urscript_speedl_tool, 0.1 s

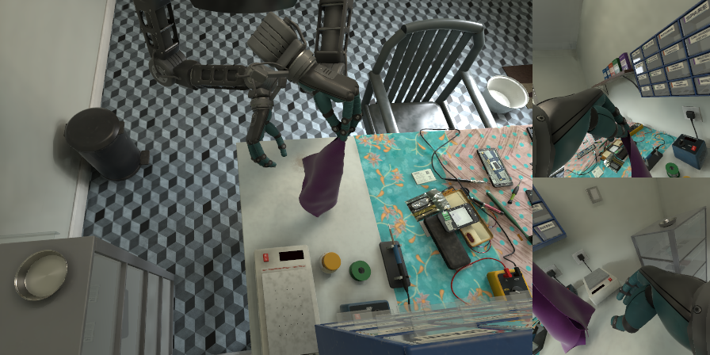R 80 722 382, 60 54 -59, -69 -1 -72, 31, tips 15 24 124, 21 70 125, 4 70 125, -12 71 122. L 185 487 317, 36 77 -53, -80 55 25, 0, tips 14 -44 125, 22 -50 126, 2 -48 126, -12 -47 121. Base. Camera 859, 6 91 40, 100 -7 0

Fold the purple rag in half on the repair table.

speedl(in_tool([-0.009, 0.000, 0.006, 0.00, 0.00, 0.00]), a=5) # right
rq_move(172) # right
set_thumb([0.000, 0.000, 0.000]) # right
set_index([0.000, 0.000, 0.000]) # right
set_middle([0.000, 0.000, 0.000]) # right
set_ring([0.000, 0.000, 0.000]) # right
speedl(in_tool([-0.003, 0.006, 0.009, 0.00, 0.00, 0.00]), a=5) # left
rq_move(254) # left
set_thumb([0.000, 0.000, 0.000]) # left
set_index([0.000, 0.000, 0.000]) # left
set_middle([0.000, 0.000, 0.000]) # left
set_ring([0.000, 0.000, 0.000]) # left
set_base([0.000, 0.000, 0.00])
